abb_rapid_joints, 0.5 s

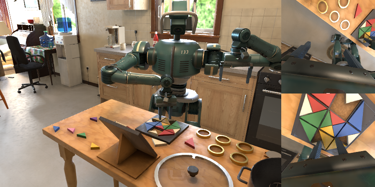R joints 81 16 -97 121 -103 86 80, 291 -3 48, 1 0 -100, 42 -91 0, 45. L joints 114 84 -76 134 -59 114 -123, 255 318 282, 0 0 -100, 0 -100 0, 110. Torso joints 356. Base. Camera 1318 194 590, -89 -29 -36, -31 95 -1
T_ROB_R: MoveAbsJ [81.1,16.4,-97.4,120.6,-102.8,85.9,80.1], vmax, fine, tool0;
T_ROB_R: g_MoveTo 44.8;
T_ROB_L: MoveAbsJ [113.9,84.1,-75.5,134.3,-59.5,114.4,-122.7], vmax, fine, tool0;
T_ROB_L: g_MoveTo 110.0;
Set_torso [356.4];
Set_base [0.0,0.0,0.0];

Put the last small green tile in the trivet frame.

T_ROB_R: MoveAbsJ [83.4,25.7,-96.5,122.3,-100.3,85.2,65.4], vmax, fine, tool0;
T_ROB_R: g_MoveTo 39.8;
